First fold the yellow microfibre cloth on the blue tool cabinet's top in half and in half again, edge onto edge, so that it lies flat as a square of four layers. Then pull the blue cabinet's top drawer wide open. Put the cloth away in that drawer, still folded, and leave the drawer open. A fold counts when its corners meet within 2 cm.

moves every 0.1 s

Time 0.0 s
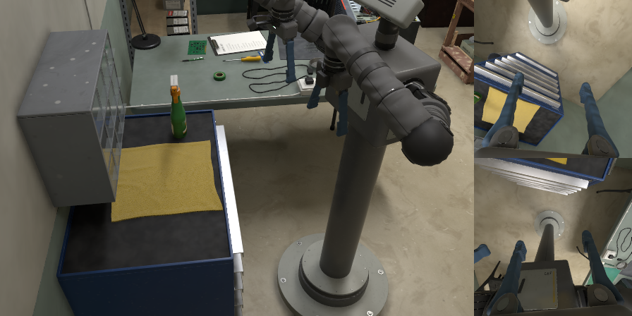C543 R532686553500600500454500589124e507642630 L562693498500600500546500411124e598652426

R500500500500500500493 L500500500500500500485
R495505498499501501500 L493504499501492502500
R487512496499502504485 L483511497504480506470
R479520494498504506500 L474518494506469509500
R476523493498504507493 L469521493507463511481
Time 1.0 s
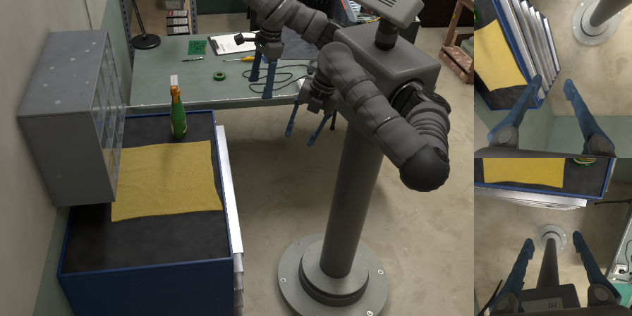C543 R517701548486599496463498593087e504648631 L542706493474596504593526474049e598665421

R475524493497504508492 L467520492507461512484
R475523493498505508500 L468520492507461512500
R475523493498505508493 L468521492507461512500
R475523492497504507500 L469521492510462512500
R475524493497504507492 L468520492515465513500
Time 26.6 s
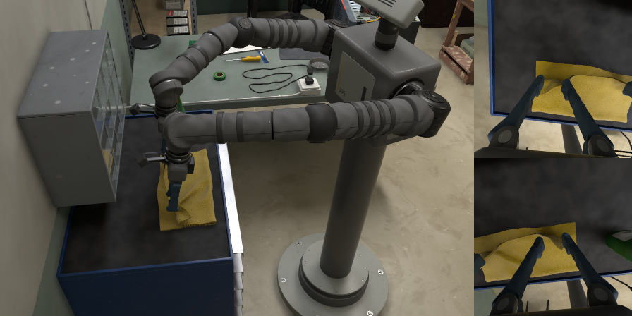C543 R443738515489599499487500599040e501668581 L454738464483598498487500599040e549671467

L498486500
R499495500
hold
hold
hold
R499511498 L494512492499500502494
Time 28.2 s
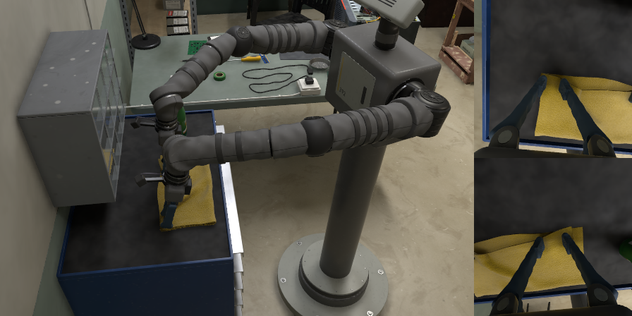C543 R443752514490599499488500599040e500675580 L449752458476597497488500599028e548680465

R499502509
R499502511
R499502510
R499502508
hold
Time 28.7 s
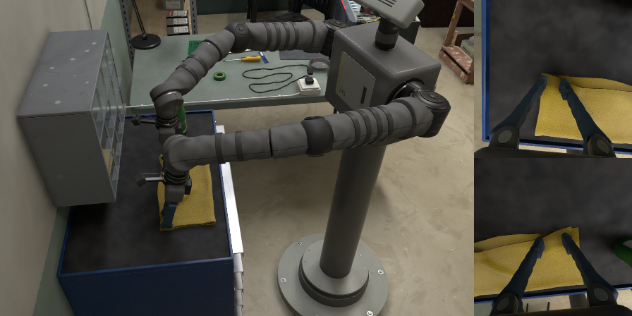C543 R442752517489599498488500599040e499674584 L449752458476597498488500599028e548680465

hold
hold
R499502504
R499501506 L500500499
R499497505 L500496499
R500489504 L500488500
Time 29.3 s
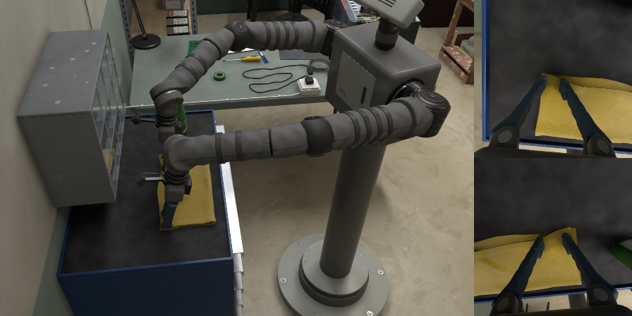C543 R442751518490599498488500599040e499673585 L449752458476597498488500599028e548680465

R505473503 L502473502
R512459502 L504461506499500500503
R521457503 L505463509499499502500
R529463505 L505476511498499504506
R537472508 L504488514498500505500
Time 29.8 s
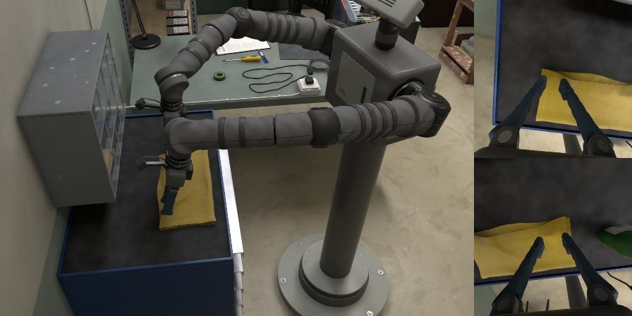C543 R448738520489599499488500599040e500663590 L450739460474597496487501599028e550670463

R544477511 L503493517498500505509
R549480514 L502495520499500505500e510483492
R552483516e507471532 L502496521499499506503
R553485517 L502497523499499506500
R552486518 L503497525498499506500
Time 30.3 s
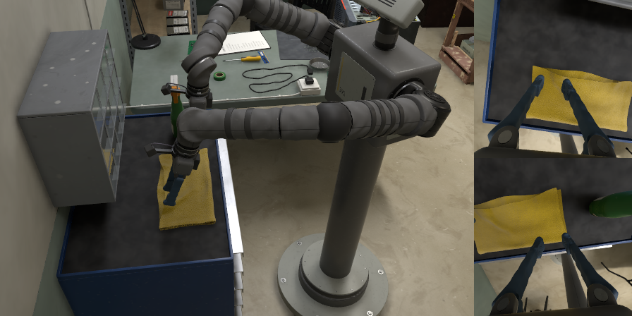C543 R468729525488599498488500599040e502650604 L451737468466594493486502599040e555663459

R547488519 L504497528498500505500
R541488520500500499503 L505497531498500505504
R535488521500500500503 L505497536498500505500
R530489524500500502504 L505497540498500506500
R526489528500500503500 L506497545498499506500
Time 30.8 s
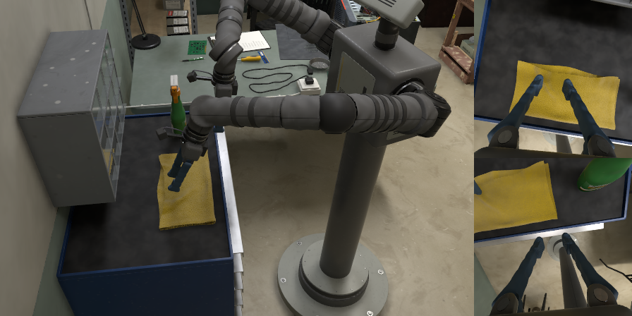C543 R485724534487599498488500599043e506643616 L453736482459590490486505599044e556657460

R523489532500500503504 L508497548499499505504
R521490537500500503500 L508497553499499505500
R519491542500500503500 L509498556498500505500
R517491546500500504500 L509498560498500506500
R515491550500500504505 L510498563498500506504
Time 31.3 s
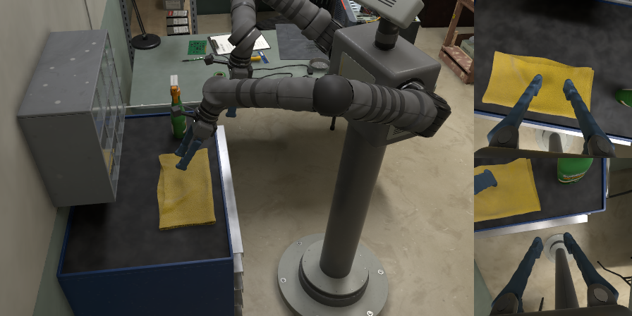C543 R494719550481598497488501599047e510639634 L457735504451586487484506599048e554651470

R512492553500500504500 L510499565498500506500
R509493556500500504500 L509499563498499505500e492489544
R507494557500500504500 L507500547
R504495554501500503500 L504499526
R502497539501501502500
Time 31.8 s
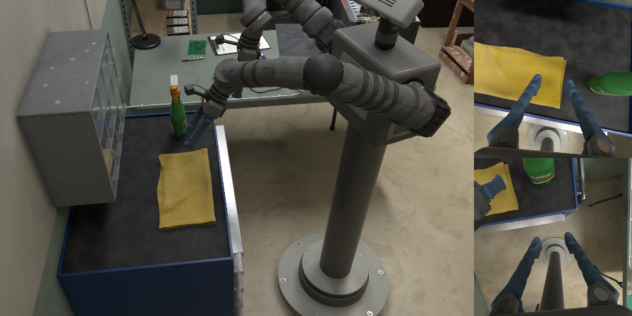C543 R498716573475597496488501599052e520642658 L460734527446583484483508598052e551647485

R501498522
hold
R500500503501500500500
hold
hold
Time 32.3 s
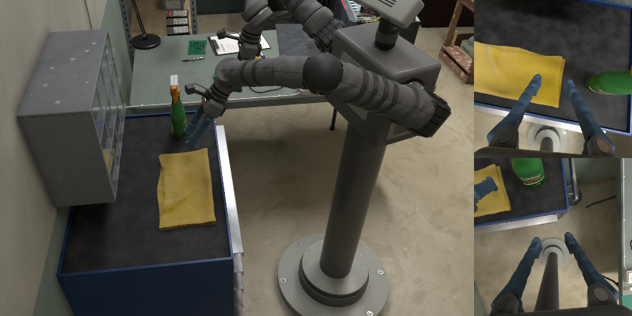C543 R499716579474597497488500599052e522644664 L460734527446583484483507598052e551647485

L500500500
hold
L496506501500501500500
L488516504
L483525505500502500500
L482529505500502501500
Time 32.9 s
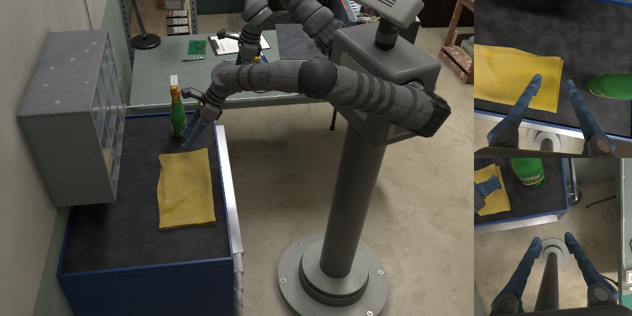C543 R498716579474597497488500599052e522644664 L456740529446583485484507598052e549651487

L486530503500502501500
L490530501
L493526500
L496521499
L499514499500501500482
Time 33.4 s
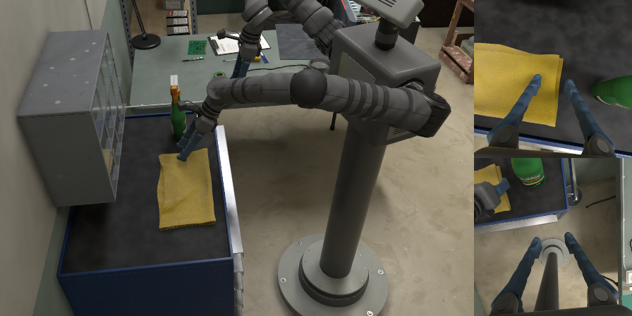C543 R499716579474597497488500599052e522644664 L453751529446583486485507599052e545660489

L500508500
L500504500500500500469
L500504500
L500503501499500500473
L500502501497500499500
